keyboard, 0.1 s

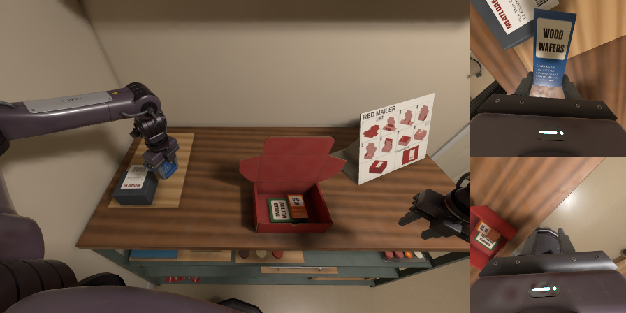R 465 480 194, 3 99 10, 76 5 -65, 41. L -239 534 429, 0 100 1, 48 0 88, 57. Base. Head 16 47. Camera 1532, 0 73 68, 100 0 0

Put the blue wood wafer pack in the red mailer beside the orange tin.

L> d14 r1 s23 e7 x10
